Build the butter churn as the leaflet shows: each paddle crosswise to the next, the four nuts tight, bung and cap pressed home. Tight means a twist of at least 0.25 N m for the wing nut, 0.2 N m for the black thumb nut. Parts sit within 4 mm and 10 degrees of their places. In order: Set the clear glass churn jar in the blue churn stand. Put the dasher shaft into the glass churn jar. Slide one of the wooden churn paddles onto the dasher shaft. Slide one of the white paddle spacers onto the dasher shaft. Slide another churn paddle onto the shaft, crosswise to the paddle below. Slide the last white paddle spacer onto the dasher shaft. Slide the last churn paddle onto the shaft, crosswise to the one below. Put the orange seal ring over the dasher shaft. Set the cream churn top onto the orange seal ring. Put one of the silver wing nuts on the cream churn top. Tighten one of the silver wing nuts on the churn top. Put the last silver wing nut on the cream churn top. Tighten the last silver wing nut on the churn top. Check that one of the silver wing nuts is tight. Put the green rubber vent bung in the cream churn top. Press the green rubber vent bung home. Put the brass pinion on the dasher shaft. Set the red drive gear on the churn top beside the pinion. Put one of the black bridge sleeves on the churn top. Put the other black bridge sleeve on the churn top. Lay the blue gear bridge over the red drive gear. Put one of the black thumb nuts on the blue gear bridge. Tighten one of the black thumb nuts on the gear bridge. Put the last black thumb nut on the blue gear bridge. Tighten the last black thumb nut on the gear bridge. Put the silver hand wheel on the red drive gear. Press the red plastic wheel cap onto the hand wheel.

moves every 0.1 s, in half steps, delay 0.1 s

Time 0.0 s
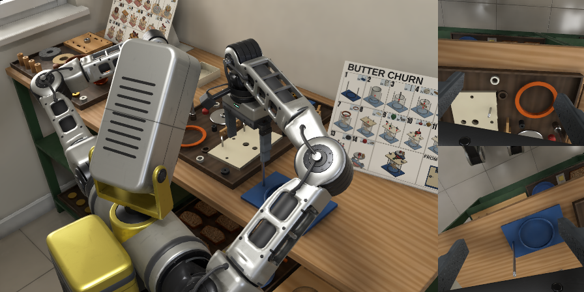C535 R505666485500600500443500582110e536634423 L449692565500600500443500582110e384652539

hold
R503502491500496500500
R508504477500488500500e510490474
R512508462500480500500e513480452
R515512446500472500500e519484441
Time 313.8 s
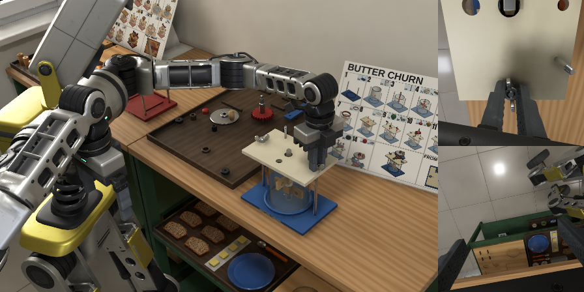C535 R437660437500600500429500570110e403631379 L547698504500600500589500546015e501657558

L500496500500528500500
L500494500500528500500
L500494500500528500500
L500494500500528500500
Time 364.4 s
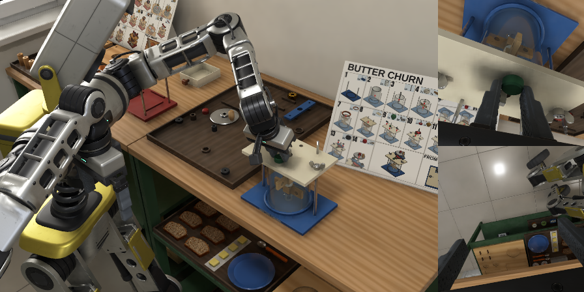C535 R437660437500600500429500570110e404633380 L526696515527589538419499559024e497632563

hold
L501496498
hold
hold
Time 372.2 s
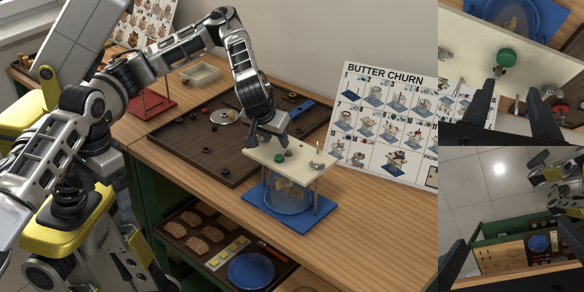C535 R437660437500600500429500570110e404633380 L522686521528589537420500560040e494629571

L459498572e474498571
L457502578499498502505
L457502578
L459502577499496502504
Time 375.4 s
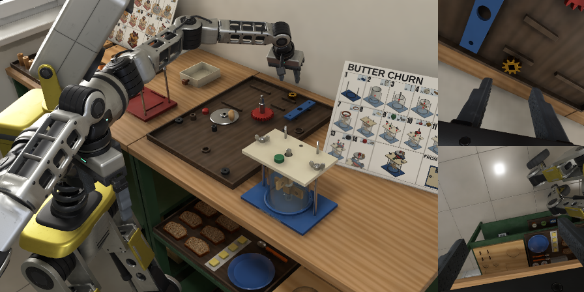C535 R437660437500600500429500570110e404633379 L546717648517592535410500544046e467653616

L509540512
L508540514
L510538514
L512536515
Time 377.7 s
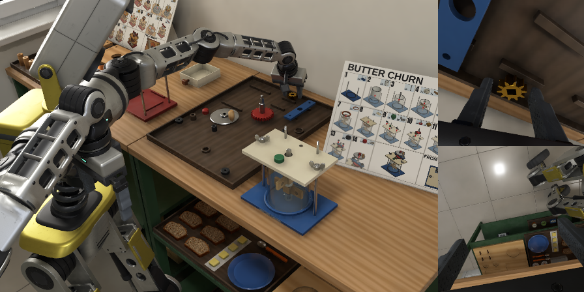C535 R437660437500600500429500570110e404632379 L549734654517592535410500543045e477660608

L500502500
hold
L500502500
hold
L500500500500500500494
L500498500
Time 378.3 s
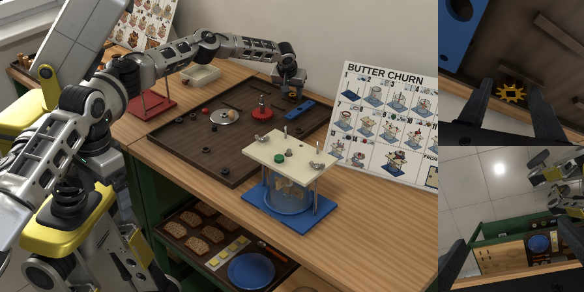C535 R437660437500600500429500570110e404632379 L549734654517592535410500543045e477660608

L500496500
hold
hold
hold
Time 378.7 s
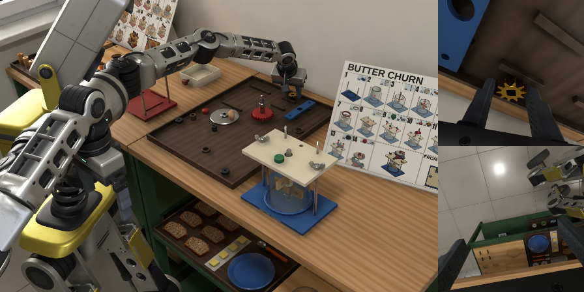C535 R437660437500600500429500570110e404632379 L549734654517592535410500543039e477660608

L500500500500500500495
hold
L500500500500500500495
hold
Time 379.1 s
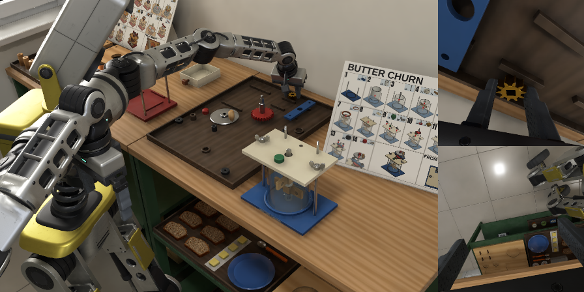C535 R437660437500600500429500570110e404632379 L549734654517592535410500543033e477660608

L500500500500500500495
L500500500500500500504
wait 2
L498496499
L499488497
L499480497
L499474497
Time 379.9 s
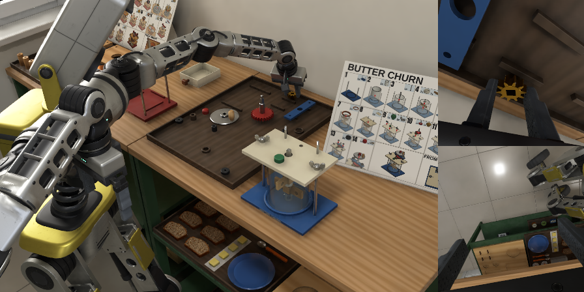C535 R437660437500600500429500570110e404632379 L549732654517592535410500543033e476658609

L499466497
L498460493
L495450485
L490440479
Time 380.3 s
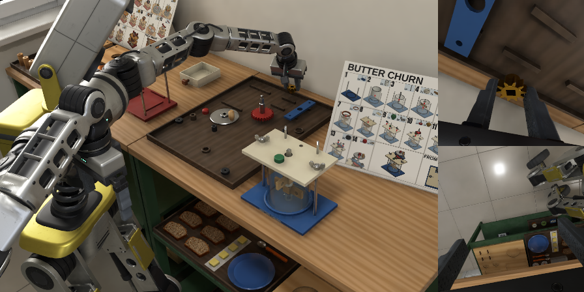C535 R437660437500600500429500570110e404632379 L548723652517592535410500543033e472655613

L487434472
L483436464500502500500
L477448451500504500500
L474460437500506500500
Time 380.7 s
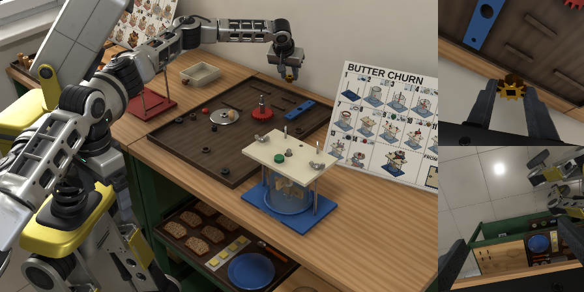C535 R437660437500600500429500570110e404632379 L544709644518592535410501544033e463653618

L473472428500510500500
L470480423499510502500
L469480423499510502500
L471478421499510502500
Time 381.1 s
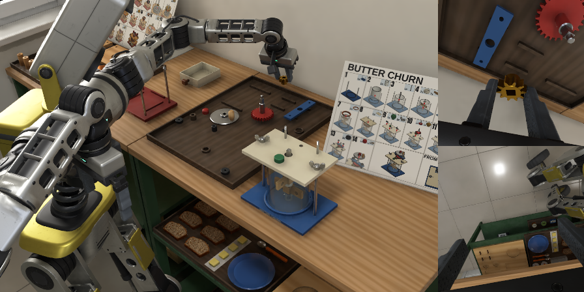C535 R437660437500600500429500570110e404632379 L538703627521592534414500551033e455655622

L469480421499510502500e488512504
L470482419499512502500
L472482420499512502500
L472480420497510501500
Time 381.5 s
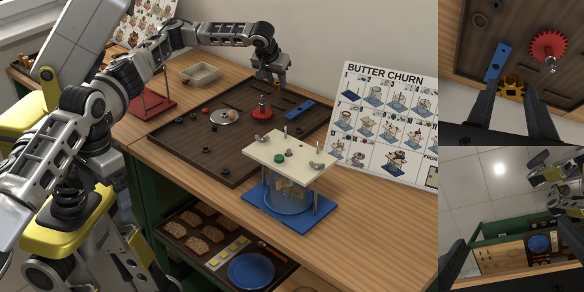C535 R437660437500600500429500570110e404633380 L531698610523592533418500558033e454656623

L472480420497510501500
L474480418499512502500
L475480416499512502500
L477480417499512502500
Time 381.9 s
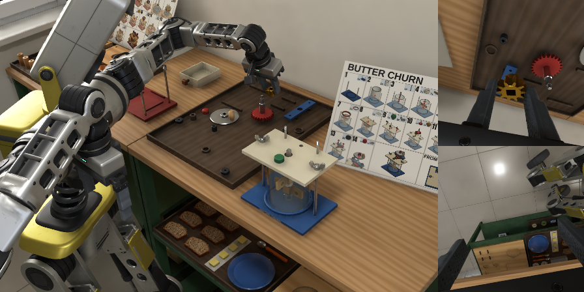C535 R437660437500600500429500570110e404633380 L525693592526592530424500564033e457655621

Re502500501 L486480416499514502500e536472483
L496480411500516500500
L502478411500518500500
L502484413499518502500
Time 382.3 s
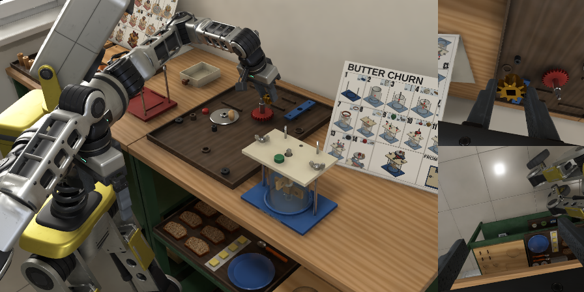C535 R437660437500600500429500570110e404633380 L523689573529592527432500573033e466648616

L502482413498518499500
L502482413498518499500e545462457
L502478411500518500500
L506476413500516500500
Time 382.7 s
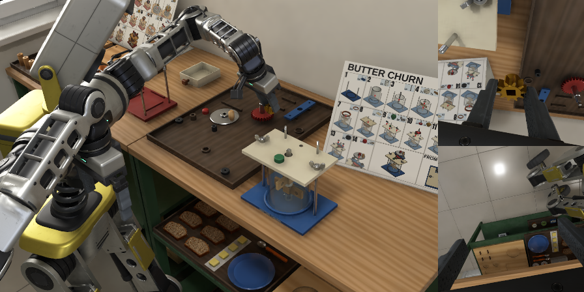C535 R437660437500600500429500570110e404633380 L524684553532592523442500582033e476640606

L510486414500514500500
L515496418500514500500
L524498417498512499500
L530500417498510499500e537478433
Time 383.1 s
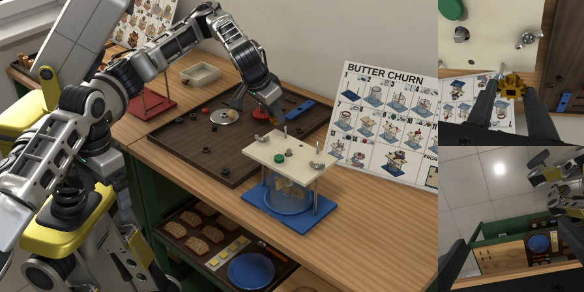C535 R437660437500600500429500570110e404633380 L527683535534592519451500587033e486634593

L529502426500510500500
L522506440500510500500
L512512460
L506516477
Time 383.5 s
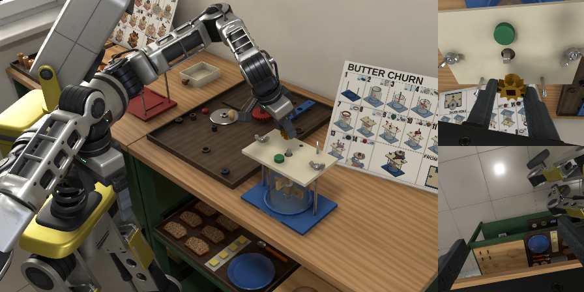C535 R437660437500600500429500570110e404633380 L532684521535592517456500590033e492632581

L503518491
L501518498
L497516501
L497510501
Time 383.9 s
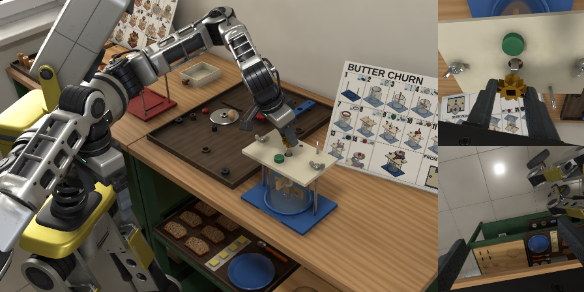C535 R437660437500600500429500570110e404633380 L532688520535592517456500590033e493634580

L500504500
L500502500
hold
hold
hold
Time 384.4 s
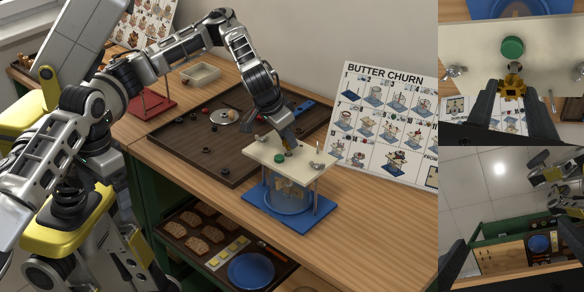C535 R437660437500600500429500570110e404633380 L532689520535592517456500590033e493634580

L498500499500498500500
L498500499500496500500
L498502499
L497502501500498500500
L498502499
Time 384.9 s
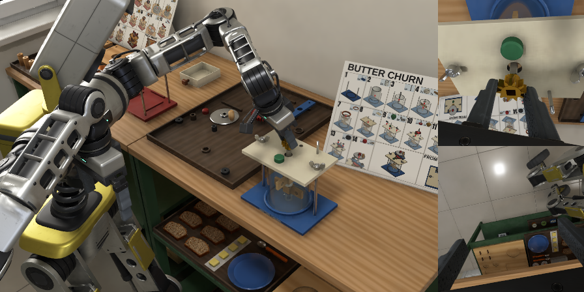C535 R437660437500600500429500570110e404633380 L532689520535592518455500589033e493634579

L500504500
L500506500
L502506501
L501504503
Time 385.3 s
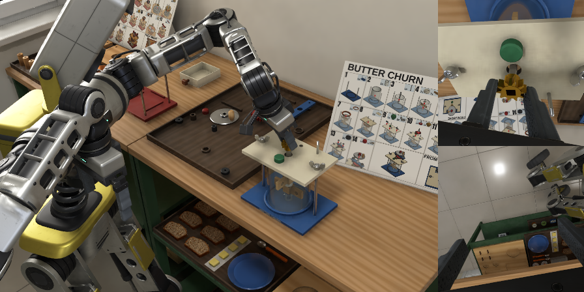C535 R437660437500600500429500570110e404633380 L531690520535592518454500589033e494635579

L499502502
L498502499
hold
L500504500
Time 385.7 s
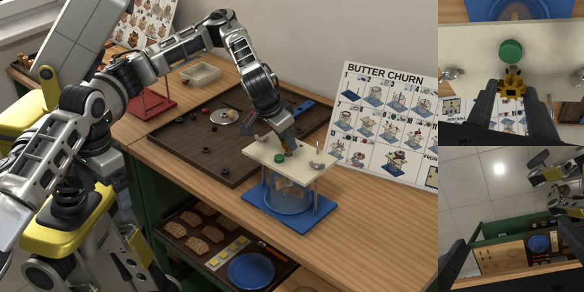C535 R437660437500600500429500570110e404633380 L531691520535592518454500589033e494635579

L500506500
L500506500
L500506500
L500508500
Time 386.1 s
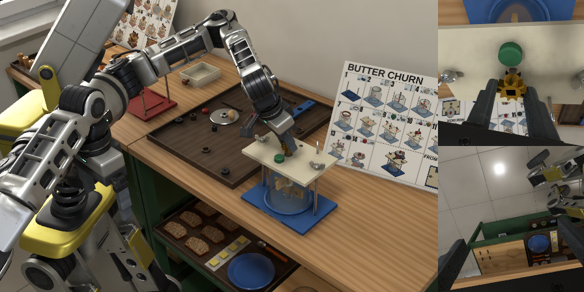C535 R437660437500600500429500570110e404633380 L531692520535592518454500589033e494636579

L500508500
L498506499
L498506499
L500506500
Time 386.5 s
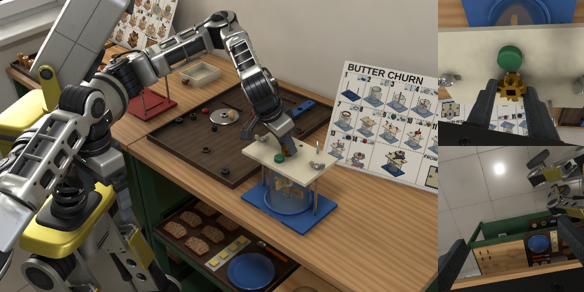C535 R437660437500600500429500570110e404633380 L531694520535592518454500589033e494636579

L500506500e499496497
L501506498
L500500500
hold
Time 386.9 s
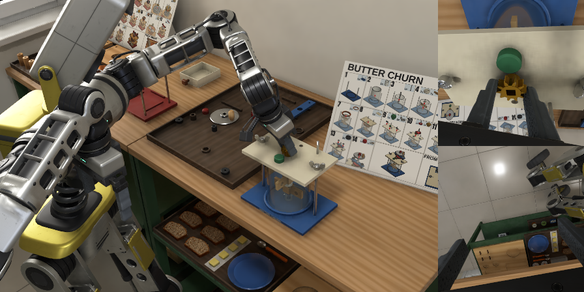C535 R437660437500600500429500570110e404633380 L531694520535592518454500589033e494636579

hold
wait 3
L501500498
hold
L503500499
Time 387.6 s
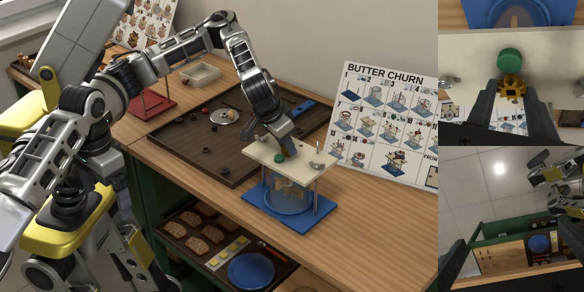C535 R437660437500600500429500570110e404633380 L531694520535592518454500589033e494636579

hold
L503502499
L500504500
L500506500
L500500500
hold
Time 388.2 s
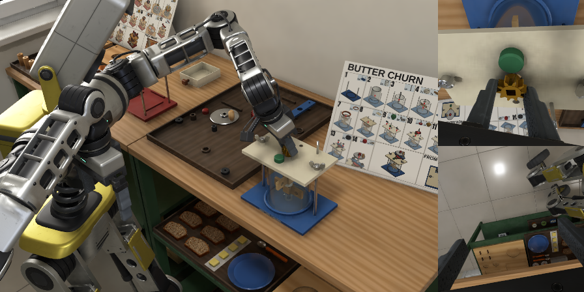C535 R437660437500600500429500570110e404633380 L532694520535592518454500589033e494636579

hold
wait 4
L499500502
hold
hold
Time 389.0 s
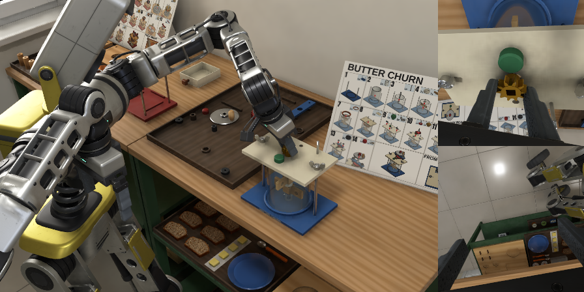C535 R437660437500600500429500570110e404633380 L532694520535592518454500589033e494636579

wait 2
L500500500
L500502500
L500504500
L500506500
hold
L501502498
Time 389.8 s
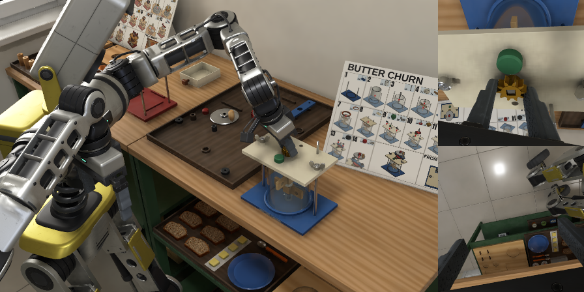C535 R437660437500600500429500570110e404633380 L532695520535592518454500589033e494636579

L501502498
L501504498
L500506500
L500506500
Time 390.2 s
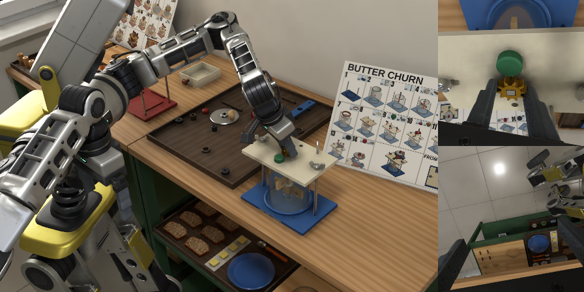C535 R437660437500600500429500570110e404633380 L532696520535592518454500589033e494637579

L501506498
L501504498
L501504498
L501506498
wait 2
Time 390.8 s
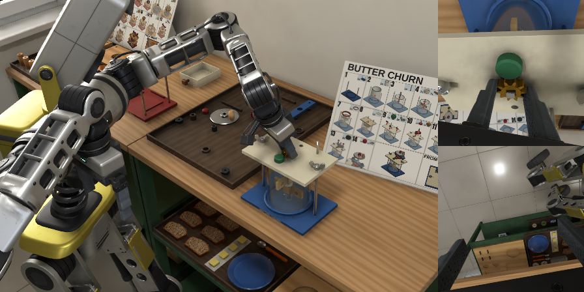C535 R437660437500600500429500570110e404633380 L532697520535592518454500589033e494637579

L500506500
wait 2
L500504500
hold
L500504500500498500500
hold
L502506501
L501506498
hold
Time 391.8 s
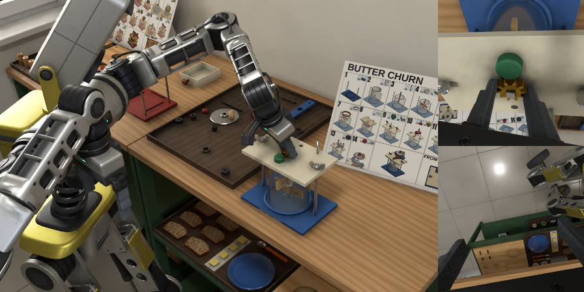C535 R437660437500600500429500570110e404633380 L532697520535592519453500588033e494637579

L498506499
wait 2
L499504502
hold
L499504504
L501506503
L503506503
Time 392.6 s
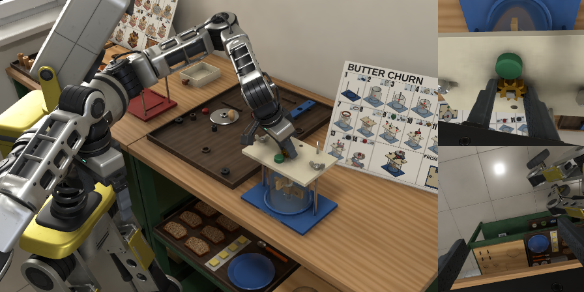C535 R437660437500600500429500570110e404633380 L532697520535592518453500588033e494637579

L506506502
L506506500
hold
L505504498
L504506495
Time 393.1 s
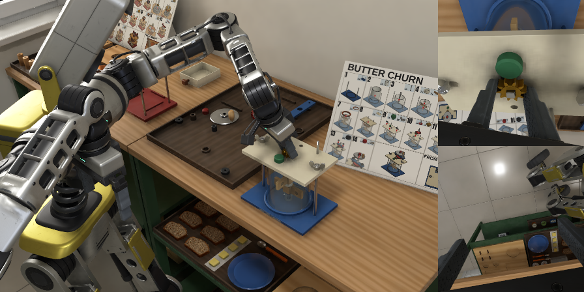C535 R436660437500600500429500570110e404633380 L532697520534592518453500588033e494637579

hold
L504504495
L503504492
L501504492498502499500
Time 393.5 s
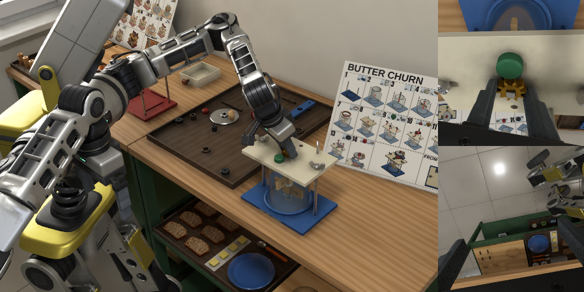C535 R437660437500600500429500570110e404633380 L532697520534592519453499588033e495637578

L498504493
L498504495
L498504499497498501500
L497504501
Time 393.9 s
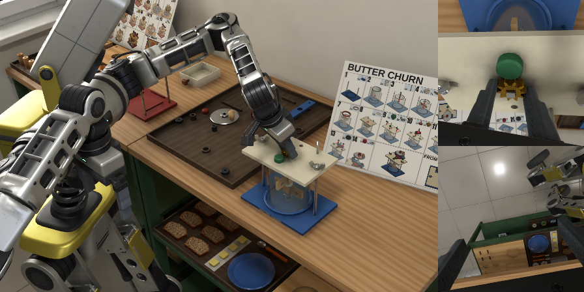C535 R437660437500600500429500570110e404633380 L532697520535592519453500588033e494637579

L497504501499498502500
L499504504500498500500
hold
L501506504
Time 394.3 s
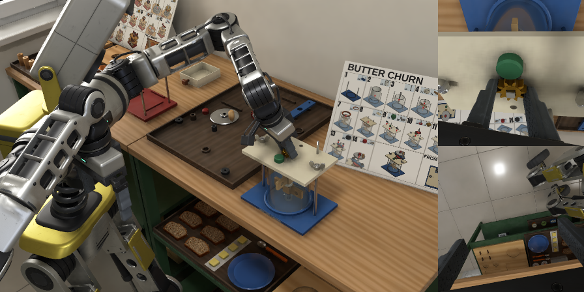C535 R437660437500600500429500570110e404633380 L532697520535592519451501587033e494638579

hold
L499506504
L498506506
L499506508
hold
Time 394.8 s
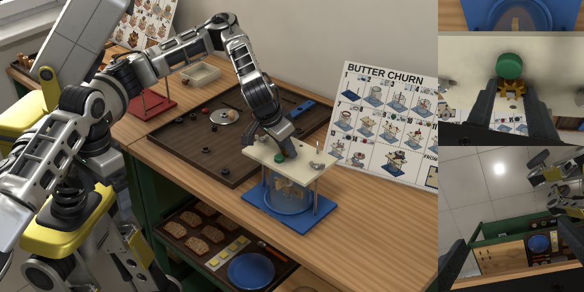C535 R437660437500600500429500570110e404633380 L531697520535592518452501587033e494638580

L498506510
hold
L502506513
hold
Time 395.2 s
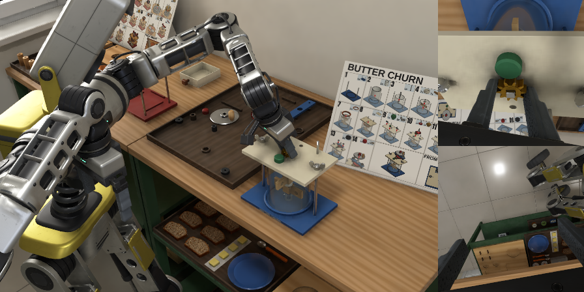C535 R437660437500600500429500570110e404633380 L532697520535592517452502588033e494638580

L499500502500500500500
hold
L499500502
hold
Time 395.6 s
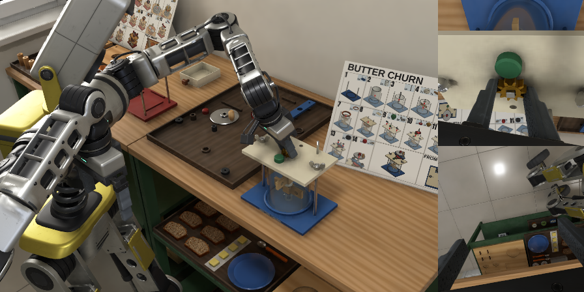C535 R437660437500600500429500570110e404633380 L532697520535592517452502588033e494638580

hold
L499500502500500500514
L499500502500500500510
hold
hold
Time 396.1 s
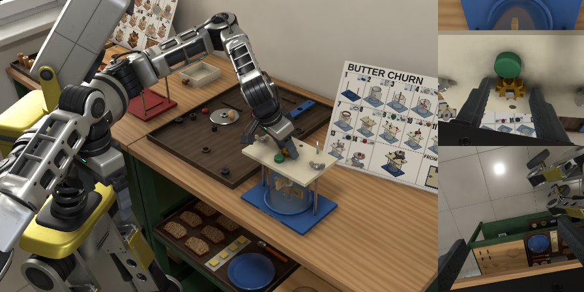C535 R437660437500600500429500570110e404633380 L531697520535592517452502588043e494638580

hold
hold
L500482500
L499462502
L495450513
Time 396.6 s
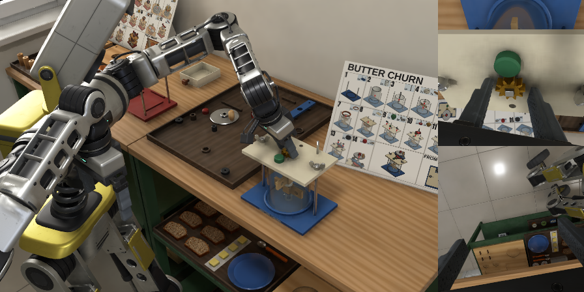C535 R437660437500600500429500570110e404633380 L531694520535592517452502588043e493636581

L492448527499498502503
L485460546498496506500
L477476562497494508495
L471490574497494509500
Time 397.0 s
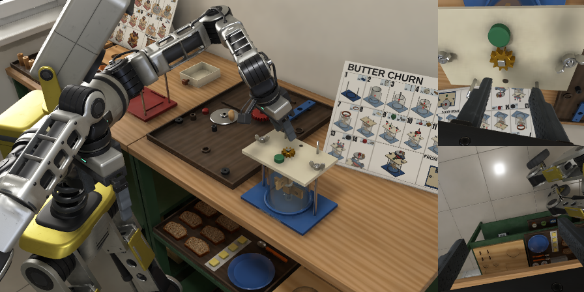C535 R437660437500600500429500570110e404633380 L529684528533593517450502587046e488635590

L469496580497494509495e456512567
L469498580498494510500
L469500580498494510500
L473510580497492509500
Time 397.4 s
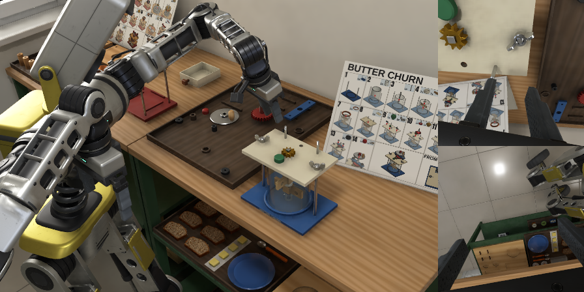C535 R437660437500600500429500570110e404633380 L522683546525595516446500584037e478640605

L481520582495492509500
L487524583495494509500
L492524580495494509500
L492526580495494509500
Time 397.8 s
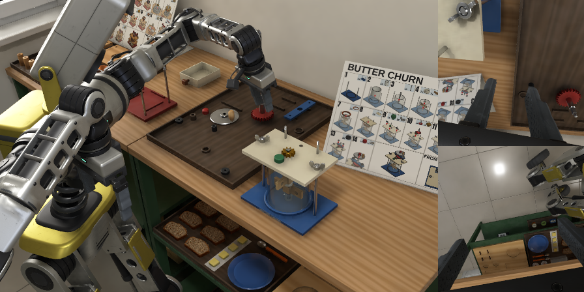C535 R437660437500600500429500570110e404633380 L518687564518598513442500582037e466648616

L490530579495494509500
L491530582495492509500
L495528585495492509500
L499528585495494507500
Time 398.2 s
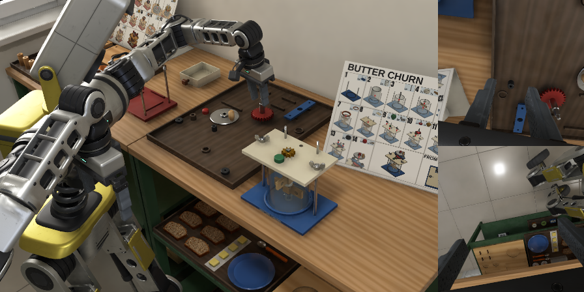C535 R437660437500600500429500570110e404633380 L516694582511599509438500578037e454656622

L502530582495494507500
L504530582495494507500
L505528580496494505500e477518504
L507526579497494503500
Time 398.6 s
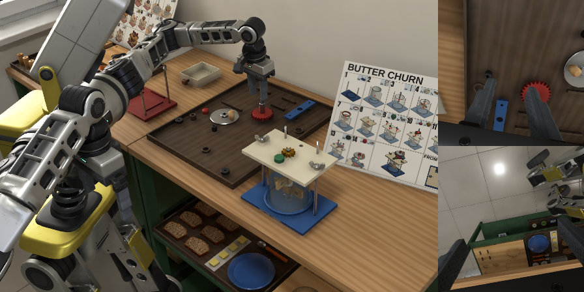C535 R437660437500600500429500570110e404633380 L517701601505600505434500576037e448660625

L510526578496494505500
L509528576496494505500
L508532571496494505500
L506536560
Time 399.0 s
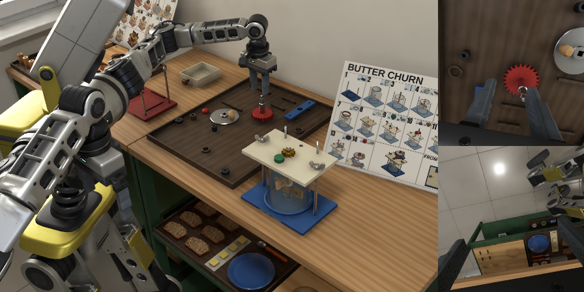C535 R437660437500600500429500570110e404633380 L519707618501600501431500572037e447660625

L506538543499498502500
L504540523
L503542510
L501540503
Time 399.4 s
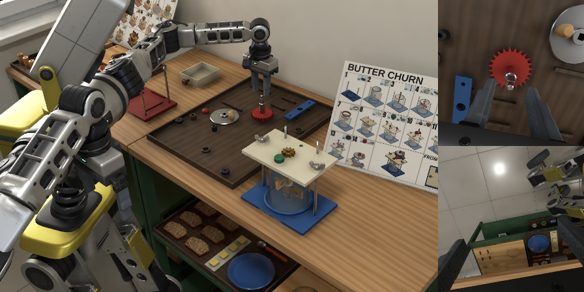C535 R437660437500600500429500570110e404633380 L520716626500600500430500571037e448659624

L500540500
L501540498
L500538500
L499532502
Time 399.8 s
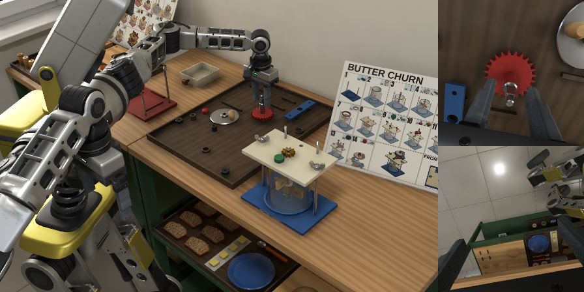C535 R437660437500600500429500570110e404633380 L520725626500600500430500571037e449659624

L499526502
L498514499
hold
hold
